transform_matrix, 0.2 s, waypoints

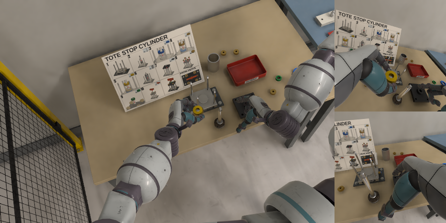R 547 -4 106, 35 45 -82, 79 -61 0, 83, tips 21 -12 152, 22 127 153, 8 54 93. L 623 161 206, -6 -74 -67, -100 7 2, 22, tips 21 -28 153, 23 -85 155, 9 -56 79. Base. Camera 121 445 1350, 44 -14 -89, -52 -85 -12
right matrix: 0.505 0.789 0.351 0.547 0.651 -0.615 0.445 -0.004 0.567 0.003 -0.824 0.106; gripper: 0.083; thumb: 0.021 -0.012 0.152; index: 0.022 0.127 0.153; middle: 0.008 0.054 0.093
left matrix: -0.029 -0.998 -0.061 0.623 -0.669 0.065 -0.741 0.161 0.743 0.020 -0.669 0.206; gripper: 0.022; thumb: 0.021 -0.028 0.153; index: 0.023 -0.085 0.155; middle: 0.009 -0.056 0.079
base: 0.000 0.000 0.000

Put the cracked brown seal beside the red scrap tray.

right matrix: 0.506 0.789 0.349 0.574 0.651 -0.615 0.445 0.032 0.566 0.002 -0.825 0.095; gripper: 0.065; thumb: 0.021 0.001 0.153; index: 0.022 0.114 0.154; middle: 0.008 0.054 0.094
left matrix: -0.028 -0.998 -0.062 0.623 -0.669 0.065 -0.741 0.162 0.743 0.020 -0.669 0.206; gripper: 0.007; thumb: 0.023 -0.051 0.147; index: 0.026 -0.062 0.148; middle: 0.009 -0.055 0.080
